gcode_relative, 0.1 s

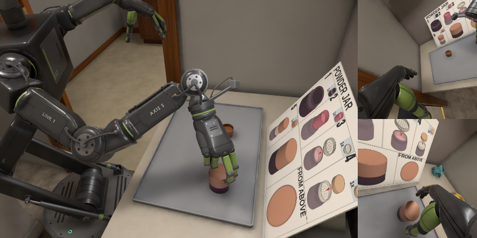R 592 -450 89, -1 -1 -100, 32 -95 0, 83, tips 15 -2 124, 24 95 125, 6 97 125, -10 41 60, -22 40 54. L 426 -32 281, 0 0 -100, -100 0 0, 96, tips 15 12 123, 21 -106 124, 4 -106 125, -13 -107 122, -28 -104 102. Camera 485 -900 624, 2 77 -63, 99 -9 -7

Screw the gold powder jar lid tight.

T1 G91 G1 X-5.6 Y-0.4 Z14.4 A0.0 B0.0 C0.0 S79.5
